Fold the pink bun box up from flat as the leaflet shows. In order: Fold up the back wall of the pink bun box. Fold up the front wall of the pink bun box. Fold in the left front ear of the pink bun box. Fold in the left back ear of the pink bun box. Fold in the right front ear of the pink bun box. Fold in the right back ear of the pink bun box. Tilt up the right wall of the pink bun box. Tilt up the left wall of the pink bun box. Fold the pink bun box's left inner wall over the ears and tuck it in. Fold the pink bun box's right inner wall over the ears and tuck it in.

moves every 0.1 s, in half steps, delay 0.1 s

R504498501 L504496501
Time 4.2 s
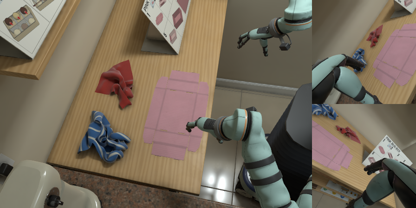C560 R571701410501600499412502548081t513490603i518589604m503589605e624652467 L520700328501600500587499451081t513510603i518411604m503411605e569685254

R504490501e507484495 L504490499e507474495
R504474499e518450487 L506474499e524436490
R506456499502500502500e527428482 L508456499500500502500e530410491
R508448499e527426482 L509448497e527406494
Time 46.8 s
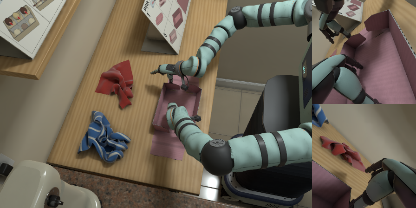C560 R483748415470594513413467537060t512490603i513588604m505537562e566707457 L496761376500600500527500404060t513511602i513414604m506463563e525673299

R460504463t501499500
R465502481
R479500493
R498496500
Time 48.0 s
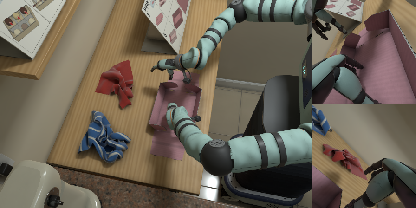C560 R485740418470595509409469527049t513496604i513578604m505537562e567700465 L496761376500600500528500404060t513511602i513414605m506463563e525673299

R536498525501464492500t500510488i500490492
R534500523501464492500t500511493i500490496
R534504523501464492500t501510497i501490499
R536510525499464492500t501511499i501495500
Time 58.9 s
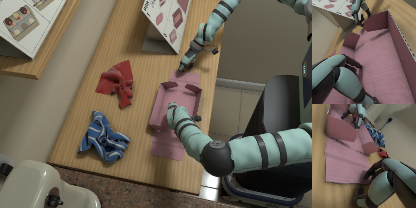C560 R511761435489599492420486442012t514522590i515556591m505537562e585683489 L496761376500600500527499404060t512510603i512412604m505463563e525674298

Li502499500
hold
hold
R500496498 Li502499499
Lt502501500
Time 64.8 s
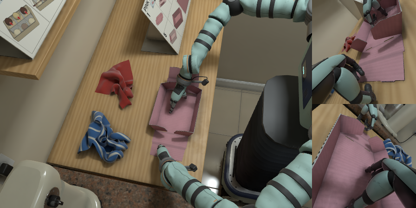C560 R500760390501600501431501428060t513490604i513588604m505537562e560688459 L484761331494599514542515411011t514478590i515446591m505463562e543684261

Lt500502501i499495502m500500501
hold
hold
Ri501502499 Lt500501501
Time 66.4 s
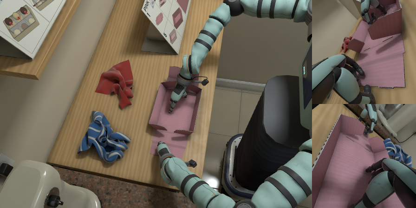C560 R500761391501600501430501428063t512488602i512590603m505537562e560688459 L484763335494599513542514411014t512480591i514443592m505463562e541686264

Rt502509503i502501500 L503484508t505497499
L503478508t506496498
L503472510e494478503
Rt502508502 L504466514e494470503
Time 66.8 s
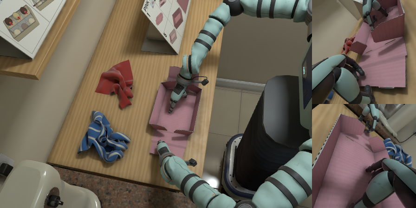C560 R500761391501600501431502428063t512488602i513590603m505537562e560688459 L484760335494599513542515411014t512480591i514443592m505463562e541684264

Ri502500500 L505458520t506495498e493468505
L508452525e489462510
Rt503506501 L509448535e490452514
Rt502505501 L512448545t498501501e485450522
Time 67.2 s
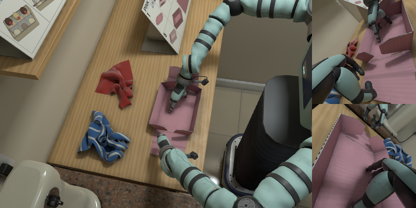C560 R500761391501600502431502428062t512489603i513591603m505537562e560688459 L485751340494599513542515411010t518476589i514443592m505463562e540676265

Rt502504500i501498501 L516452554t496502501e481448533
L517462562e475446548
L518470568e473440563
Rt502505501i501498501 L520484570t499501500e469436581
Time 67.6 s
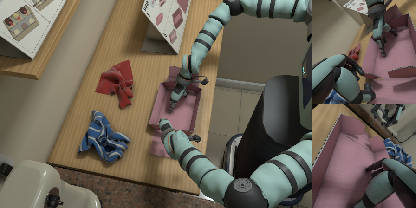C560 R500761391501600502431502428062t513489602i513591603m505537562e560688459 L488742352494599513543515411011t515477590i514443592m505463562e535664272

Ri501497501 L520492566e472428601
L518504556e481440606
L512506543e488466585
Ri500496501 L506502525e495484549
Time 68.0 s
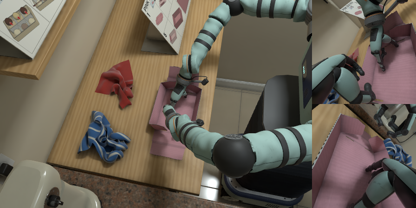C560 R500761391501600501431502428062t513489602i513590603m505537562e560688459 L492742366494599513542515411012t514478590i514443592m505463562e530650292

L503498504e498498514
R504510497 L498486484e504506471
L493474467
Ri500495501 L488470447
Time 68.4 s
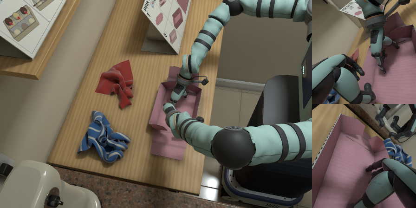C560 R500761391501600501431502428062t513489602i513590603m505537562e560688459 L492740365494599513543515411012t514478590i514443592m505463562e530647296

L482468434
Ri501493502 L482464430
Ri501491503 L488468443500498500500t500504501i500496500
Ri501489503 L499482466500488500500
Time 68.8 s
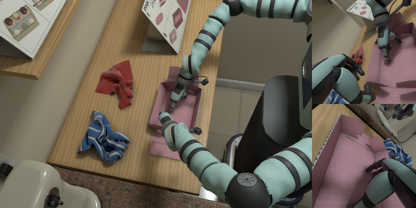C560 R500761391501600501431502428061t512489602i513590603m505537562e560688459 L488733351493599513543515411012t514478590i514443592m505463562e536657273

Ri502488503 L508496483500478502500t500504500e506448513
Ri502487503 L517500490502474500500t499504500i499496500e507472503
Ri502485504 L522498487502472498500t499505500i499495500e517526463
Rt502505501 L518498481500466500500e521552449
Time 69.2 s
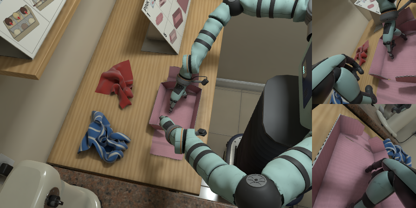C560 R500760391501600501431501428060t513489602i513588604m505537562e560688459 L490732347492599513556515419020t514483591i514438592m505463562e539651270

Ri501486503 L513496478500464502500t499507501i499493500e517542463
L514496482502466502500t500504500i500496500
L516498484502466502500t500508504i500492504
L518500483500466502500t500503500i500497501
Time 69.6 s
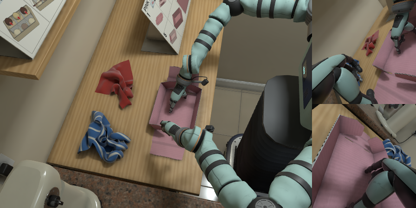C560 R500760390500600500431501428058t513490602i513586605m505537562e560688459 L493732342487599510575516436029t513489591i513432592m505463562e544660261

L516500484500466500500t500507506i500493507
L516502484500466500500
L516508484500466500500t500508509i500491510
L516512484500466502500t500503504i500497504
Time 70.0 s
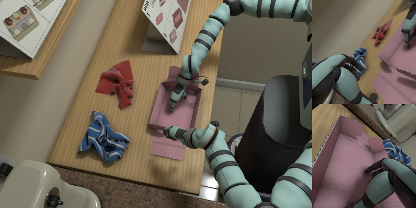C560 R500760390501600500431501428058t513491603i513585605m505537562e560688459 L496733338485599507589517458040t513496597i513423599m505463562e545664259

L516514484500466502500t500505505i500494504
Rt501504501 L514512486500470500500i500498502
L513508490500476500500t502508503i500493501
L509506495498486500500t500508501i500495499
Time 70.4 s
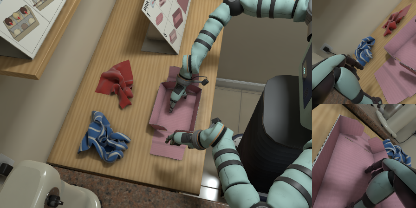C560 R500760390501600500431501428058t513491603i513585605m505537562e560688459 L499736334482598504596518481050t513502603i513416605m505463562e544667259

L504502497498494500500t499507500
Rt501503500
hold
Lt500501500i500499500
Rt501504501
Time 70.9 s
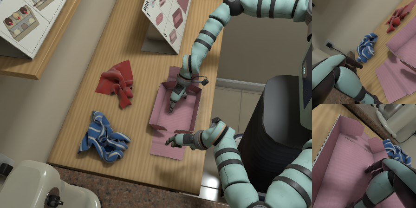C560 R500760390501600500431501428058t513490602i513585605m505537562e560688459 L499736333482598503597518485060t513510603i513411604m505463562e544668260

L496498503500508500500t500492501i500509500e502490498
L488498500500522500500t500488497i500516493
L482498499500534498500t500487494i500512493
L478500499500538498500i500510488
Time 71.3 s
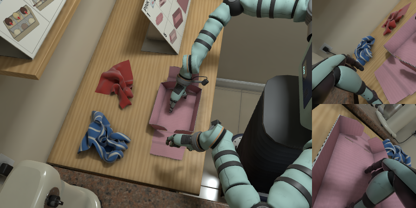C560 R500760390501600500431501428058t513491603i513585605m505537562e560688459 L498737333483598504595518474047t512503603i513424601m505463562e545667259

L478502499500538500500i501510492
L478502499500538500500t496503492i501511495
Ri502489502 L478504499500538498500i501510498
L480508499500538498500t499501488i501505500
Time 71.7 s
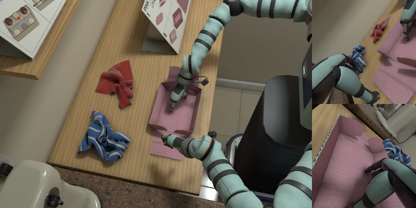C560 R500760390501600500431501428058t513491603i513585605m505537562e560688459 L493738333486599509584517448030t514492601i513436592m505463562e548665256

L480510499500536498500t500494492i501505500
Rt500503500 L478514501500536498500t500490495i500504500
L478518503500538500500t500490497i500503500
L478524503500538500500t500494499
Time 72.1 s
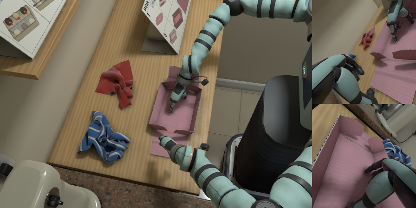C560 R500760390501600501430501428058t513491603i513585604m505537562e560688459 L488741333490599512566515426021t513486591i514442592m505463562e545661260

Rt500504501 L476538499498536500500e449458592
L477558497498532500500t500498500e455520565
L490576499498524498500t501497500e468560533
L496570501t501496500
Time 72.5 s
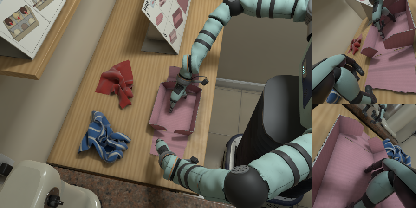C560 R500760390501600500430501428058t513491603i513585604m505537562e560688459 L484752333493599513545515412016t513481591i514443592m505463562e535655276

L500548500t500498499i500504499
Rt500504500 L502520502i500501500
Lt500498499i500502499
Lt500499500i500498500
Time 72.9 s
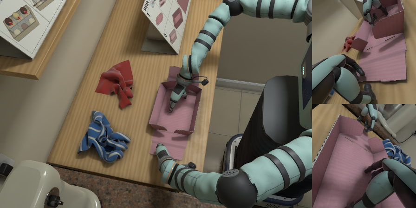C560 R500760390500600500430501428058t513491603i513585604m505537562e560688459 L483761333494599513543515411012t514479590i514445591m505463562e532665277

Li500499500
hold
L502500502
Rt499503500 L509508505
L511514508
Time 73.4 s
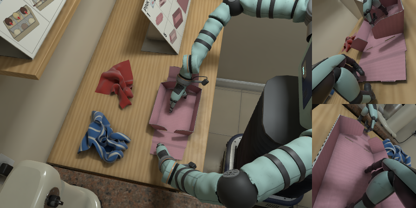C560 R500760390501600500430501428057t513491602i513585604m505537562e560688459 L484761333494599513543515411012t514477590i514444591m505463562e532665277

L508510511
L506504511
L506502511
L504502514
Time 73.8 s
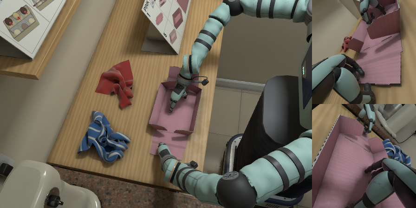C560 R500760390500600500430500428058t513491602i513585604m505537562e560689459 L485764334493599513543515411011t514477590i514443591m505463562e532668277

L504500516t502501501
L504500516
L502498514t504500500
Rt500503501 L502496512t505500500
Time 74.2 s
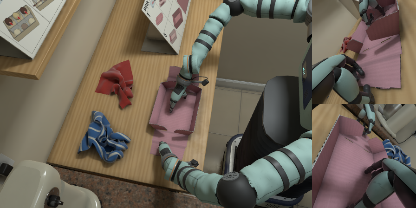C560 R500760390500600500430500428056t512492602i512583605m505537562e560689460 L486763335493599513543514411013t511479591i514443591m505463562e532668277

Ri502491502 L501492510502500500500t505499500
L503486510t505498499
Rt501502500 L503478510
L503472510t505496498
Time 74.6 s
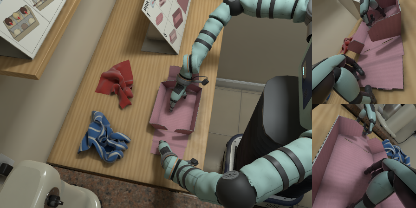C560 R500760390500600500430500428055t512492602i512582605m505537562e560689460 L486762336494599513543515411015t513481592i514443591m505463562e532667277

L504466514
Rt502502500 L505460520t505496498
Ri503492502 L508452525
L510448531t504496499
